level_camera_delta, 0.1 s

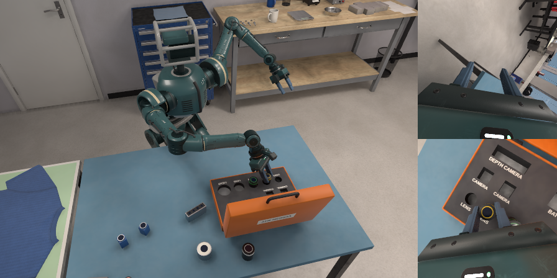R 236 977 784, 39 88 -26, -54 0 -84, 33. L 441 939 1405, 50 71 -50, 50 -70 -50, 60. Base. Camera 1857, -2 69 73, 100 3 0

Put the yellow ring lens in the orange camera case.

R501505500500500500494 L500500500500500500500 B500500500
